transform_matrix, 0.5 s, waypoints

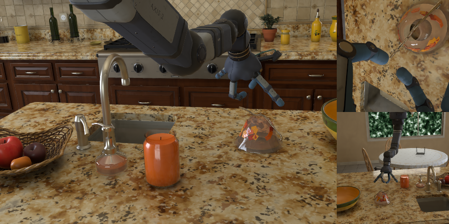R 644 -198 1089, 50 -15 -86, -67 57 -48, 22, tips 0 -19 133, 115 0 129, 0 19 132, -115 0 129. Base. Camera -435 -234 1411, 91 24 -33, 24 -97 -5
matrix: -0.558 -0.665 0.496 0.644 -0.809 0.569 -0.147 -0.198 -0.185 -0.483 -0.856 1.089; gripper: 0.022; thumb: 0.000 -0.019 0.133; index: 0.115 0.000 0.129; middle: 0.000 0.019 0.132; ring: -0.115 0.000 0.129
base: 0.000 0.000 0.000

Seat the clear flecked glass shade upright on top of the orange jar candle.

matrix: -0.558 -0.665 0.496 0.644 -0.809 0.569 -0.148 -0.198 -0.184 -0.483 -0.856 1.049
